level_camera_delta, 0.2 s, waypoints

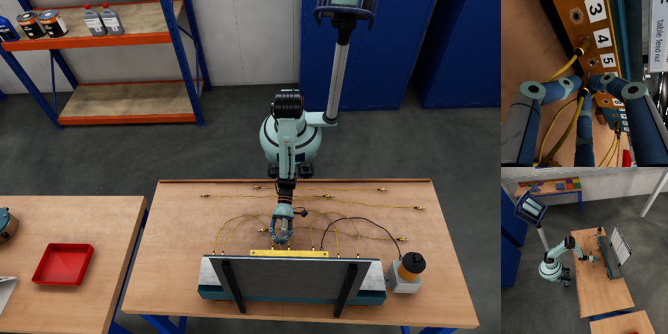R 1 1246 614, -17 36 -92, -77 -63 -11, 9, tips 0 -13 146, 12 7 146, -10 6 146. Base. Camera 1310, -8 78 62, 100 10 0

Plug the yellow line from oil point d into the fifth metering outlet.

R500502491500500500491t500503499i495497498m504497498 B500500500
